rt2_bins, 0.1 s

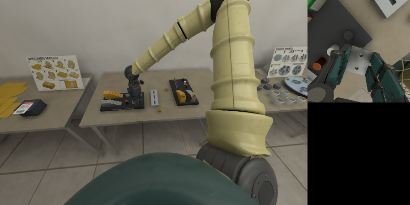R 649 -177 99, -1 -1 -100, -99 -13 1, 40. Base. Head -28 47. Camera 121 -38 653, 60 -32 -73, -47 -88 0

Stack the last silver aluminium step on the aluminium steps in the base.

0 141 147 131 128 128 116 191 128 128 128 128 128
